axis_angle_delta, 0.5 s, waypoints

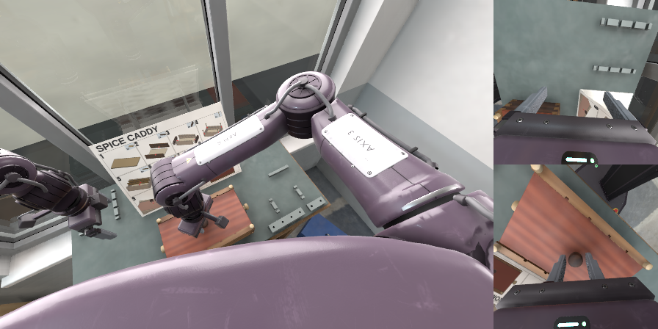R 291 106 110, 0 -1 -100, -89 46 0, 37. L 340 386 149, 0 0 -100, 94 33 0, 110. Base. Camera 123 -7 710, 52 -8 -85, -15 -99 0

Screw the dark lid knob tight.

right position: 0.0 0.0 0.0; rotation: 0.00 0.00 1.00 63.4
left position: 0.0 0.0 0.0
base: 0.0 0.0 0.0
